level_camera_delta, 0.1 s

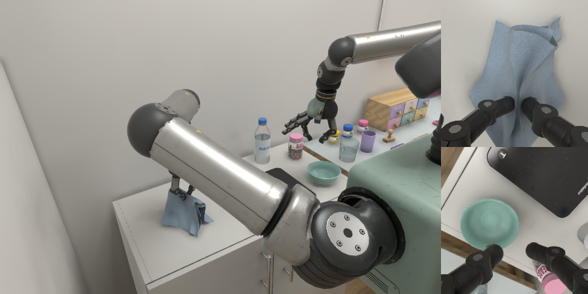R 292 516 960, -7 99 12, -93 -10 34, 21, tips 0 -20 145, 23 102 129, 0 19 146, -23 102 129. L -139 612 813, 1 100 1, -65 1 -76, 4, tips 0 15 145, 23 -79 145, 0 -7 147, -23 -78 145. Camera 1510, -3 49 87, 100 5 0

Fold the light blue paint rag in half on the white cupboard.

R500500500500500500499t500500500i500500500m500499500r500500500 L510470510500500500496t500491497i500501501m500514494r500500500
